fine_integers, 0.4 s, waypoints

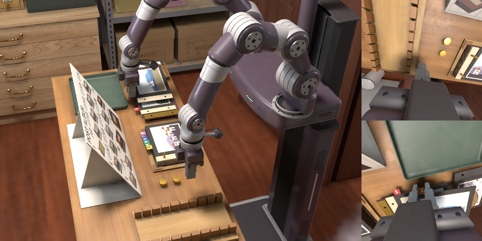R 467 -293 914, -2 -14 -99, -5 -99 14, 18. L 419 247 967, -1 0 -100, -6 -100 0, 0. Base. Camera 842 1343 2129, -26 -73 -63, -95 32 2
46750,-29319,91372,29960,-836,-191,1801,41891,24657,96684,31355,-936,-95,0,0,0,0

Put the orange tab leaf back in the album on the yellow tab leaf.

46592,-30733,91262,28590,-787,-331,985,41894,24647,96685,31356,-936,-96,330,21,5,5
